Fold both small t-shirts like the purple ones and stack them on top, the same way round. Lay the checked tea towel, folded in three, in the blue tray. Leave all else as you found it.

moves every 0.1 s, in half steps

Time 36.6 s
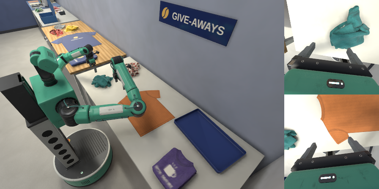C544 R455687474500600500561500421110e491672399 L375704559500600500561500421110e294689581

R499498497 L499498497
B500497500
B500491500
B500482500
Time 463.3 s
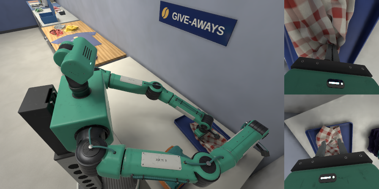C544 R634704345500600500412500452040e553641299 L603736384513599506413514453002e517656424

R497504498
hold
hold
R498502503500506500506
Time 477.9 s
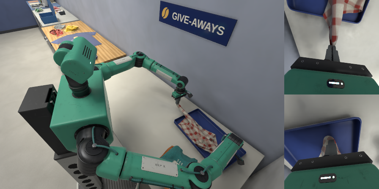C544 R623737348500600501412500452000e549657295 L571716450500600499412500452002e492641497

R498508496 L512506474
R498506496 L509506475
R498498496 L506504480
R498488496 L504502486
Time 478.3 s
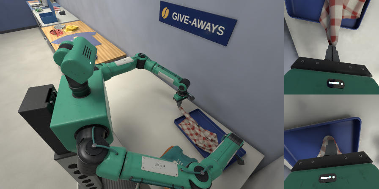C544 R623736348500600500412500452000e549657295 L573718445500600500412500452002e495642493

R497470498 L502500489
R494454498 L499500490
R494466498
R497486501
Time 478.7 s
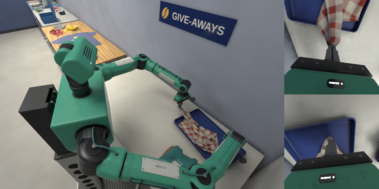C544 R622730348500600500412500452000e550654292 L574718443500600500412500452002e496643492

hold
R497498501
hold
hold
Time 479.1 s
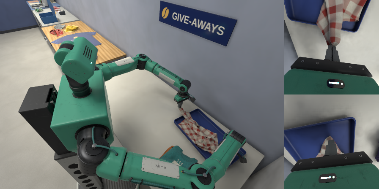C544 R623730348500600500412500452000e550654292 L574718443500600500412500452002e496643492

R497476505500500500540 L497498498
R497456512500500500540
R497448524500500500540 L499498497
R494448532500500500528
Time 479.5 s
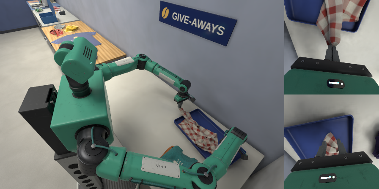C544 R622723351500600500412500452044e550651293 L574718443500600500412500452002e496643492

R494452539
R494460539 L498498499
R492468542
R490474541
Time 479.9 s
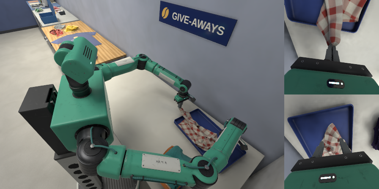C544 R622714359499600500412500452054e552647298 L574718443500600500412500452002e496643491

R490480546
R488484545
R488490537
R491494525
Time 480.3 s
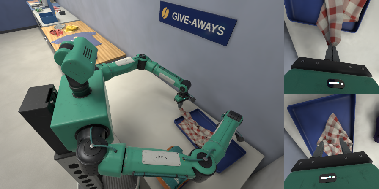C544 R620711369500600500412500452054e552645304 L574718443500600500412500452002e496643491

R494498513 L498498499
hold
hold
R497498498
hold
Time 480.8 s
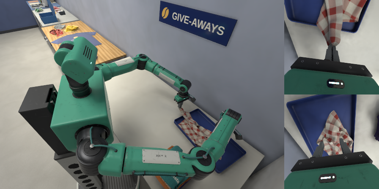C544 R619711370500600500412500452054e552645305 L574718443500600500412500452002e496643491

R497500505500500500492
R496506514
R491512525500500500495
R488518537
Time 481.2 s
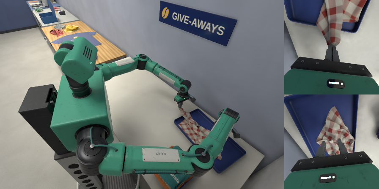C544 R619713374499600500412499452041e552646308 L574718443500600500412500452002e496643491

R487520542
R488520545
R491520537
R493522529
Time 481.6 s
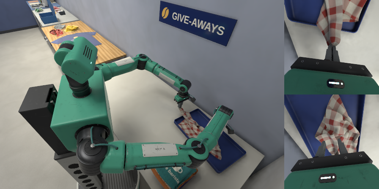C544 R617718383499600500412499452041e551649317 L574718443500600500412500452002e496643491

R493524522 L498498499
R492524516
R494524510
R495524508
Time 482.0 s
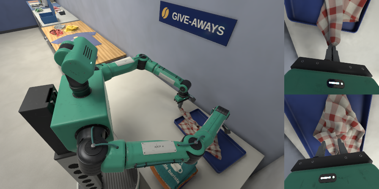C544 R616724387499600500412499452041e550652322 L574718443500600500412500452002e496643491

R496520507
R496516502
R498508499
R497502498
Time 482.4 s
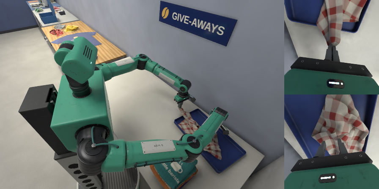C544 R616728388499600500412499452041e549654325 L574718443500600500412500452002e496643491

R497498498
hold
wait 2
R494500501500500500505
R492504502
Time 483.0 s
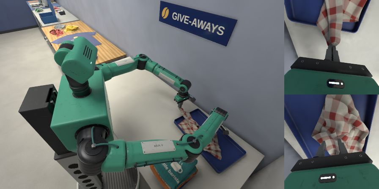C544 R616728388499600500412499452044e549654325 L574718443500600500412500452002e496643491

R489508502
R489510502501500498497
R489512502
R492512502500500500500
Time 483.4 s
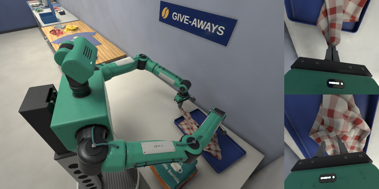C544 R614730389500600500412500452043e549655324 L574718443500600500412500452002e496643491

R494512501
R496510500
R497510498
R499512497
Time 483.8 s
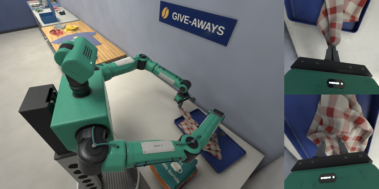C544 R614733389499600500412500452043e548657326 L574718443500600500412500452002e496643491

R499512497
R497510498
R497508498
R497506498
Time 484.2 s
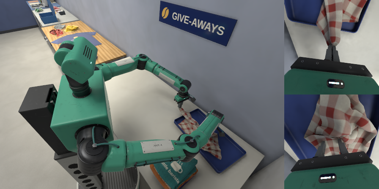C544 R614736389499600500412499452043e547658327 L574718443500600500412500452002e496643491

hold
hold
hold
R498496499
R498490499
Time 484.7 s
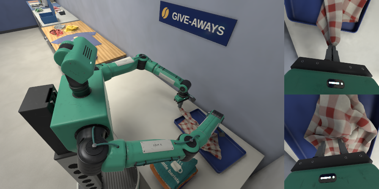C544 R614736389499600500412499452043e547658328 L574718443500600500412500452002e496643491

R500486500
R501486498
hold
R498494499
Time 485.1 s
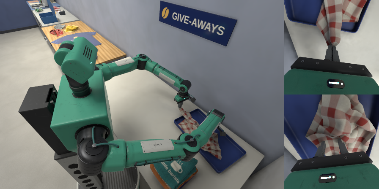C544 R615734389499600500412500452043e548657328 L574718443500600500412500452002e496643491

hold
R497496498
hold
hold
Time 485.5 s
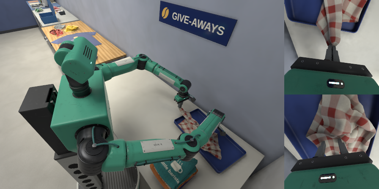C544 R615734390500600500412500452043e548657328 L574718443500600500412500452002e496643491

hold
hold
hold
R498498496
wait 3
R498496499500500500510
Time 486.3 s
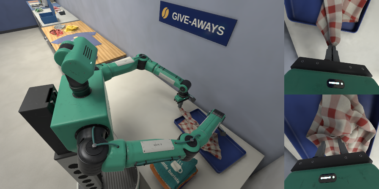C544 R615734389500600500412500452043e548657328 L574718443500600500412500452002e496643491

R502496501
R502498501
R500502500
R498506499
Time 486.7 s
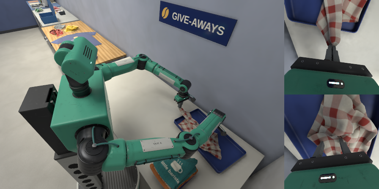C544 R616734390499600500412499452053e547657330 L574718443500600500412500452002e496643491

R497508498
R497510498
R496510500
hold
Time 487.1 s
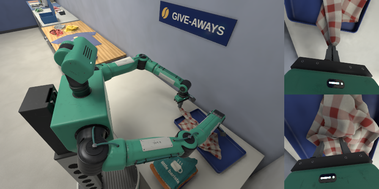C544 R616736390499600500412499452053e546658332 L574718443500600500412500452002e496643491

R495504497
hold
hold
R495504497501500498497
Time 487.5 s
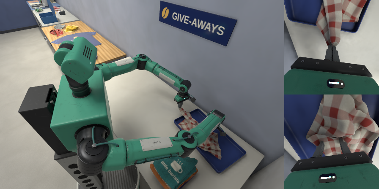C544 R616736390499600500412499452053e546658332 L574718443500600500412500452002e496643491

hold
R497504498500500500497
hold
R497504498499500497497
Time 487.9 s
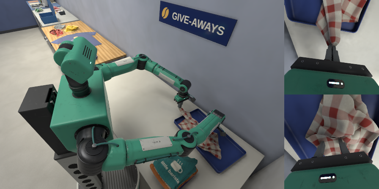C544 R616736390499600499413499452044e546658333 L574718443500600500412500452002e496643491

hold
R498504496501502498497
hold
R497504498501500498497
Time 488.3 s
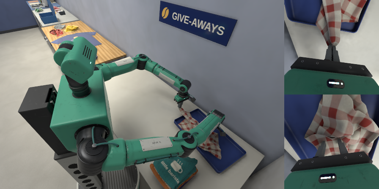C544 R616736390499600500412499452039e546658332 L574718443500600500412500452002e496643491

hold
R498504496500500500497
hold
R497504498501500498497
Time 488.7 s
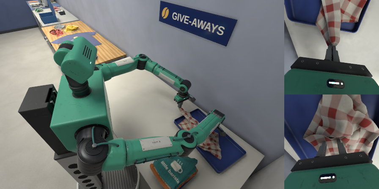C544 R616736390499600499412499452033e546658333 L574718443500600500412500452002e496643491

hold
R498504496501500498497
hold
R497504498500502500497
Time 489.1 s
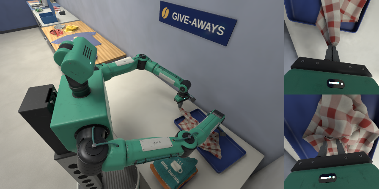C544 R616736390499600500413499452027e546658332 L574718443500600500412500452002e496643491

hold
R498502496501500498497
hold
R498504496501500498497
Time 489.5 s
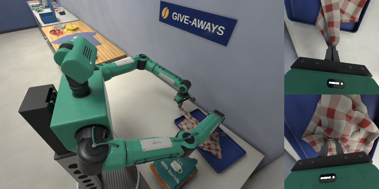C544 R616736390499600500412499452022e546658332 L574718443500600500412500452002e496643491

hold
R497504498500500500497
hold
R498502496500500500497
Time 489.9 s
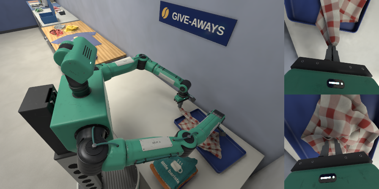C544 R616736390499600500412499452016e546658333 L574718443500600500412500452002e496643491

hold
R495504497501500498497
hold
R498504496500500500497
